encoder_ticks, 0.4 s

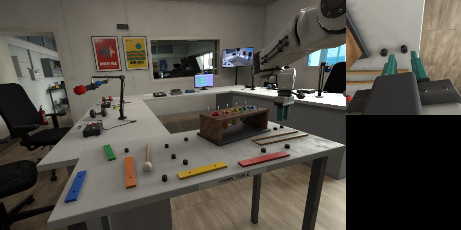R joints 38 76 91 39 -82 -79 -66, 629 -574 59, 0 0 -100, -21 -98 0, 32. Torso joints 439. Base. Camera 297 429 340, 77 -59 -25, -62 -78 -6
2485,2915,3078,2488,1116,1149,1302,32,439,0,0,2048

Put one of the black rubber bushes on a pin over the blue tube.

2487,2911,3077,2482,1119,1155,1305,32,439,0,0,2048
